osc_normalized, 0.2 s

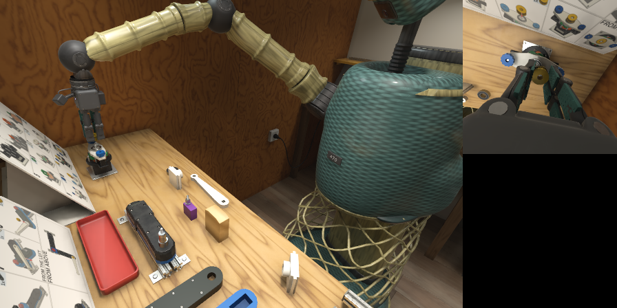R 923 -330 138, 4 -2 -100, 27 -96 3, 26. Base. Camera 814 502 485, -37 -79 -49, -92 40 4

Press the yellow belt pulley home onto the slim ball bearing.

[0.012, 0.053, -0.025, 0.018, 0.033, 0.001, 1.00, 0.000, 0.000, 0.000]
